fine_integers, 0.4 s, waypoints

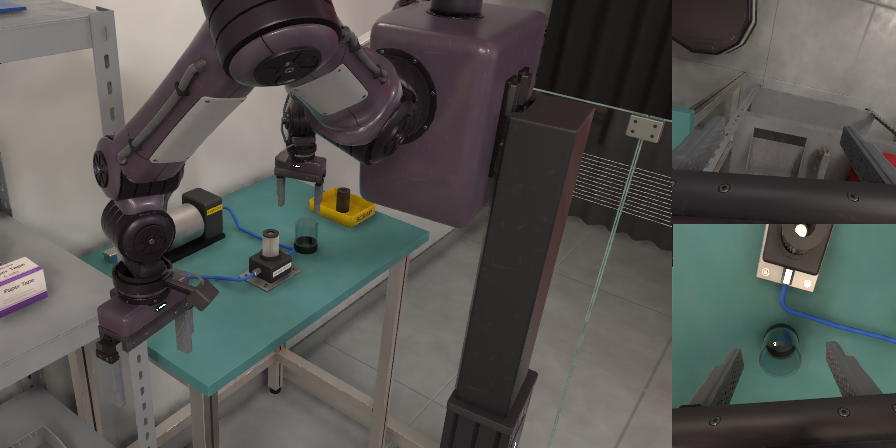R 464 -267 141, 0 0 -100, 98 21 0, 78. L 239 439 258, 0 0 -100, 0 100 0, 110. Base. Camera -259 899 831, 41 -78 -47, -87 -50 6
46377,-26669,14114,-19755,-24381,-9,7827,23908,43898,25752,0,-31396,29,11000,0,0,0

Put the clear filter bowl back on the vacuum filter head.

46184,-30702,11451,-21807,-22620,15,7827,23926,43972,25720,2,-31405,15,11000,-34,-39,-2
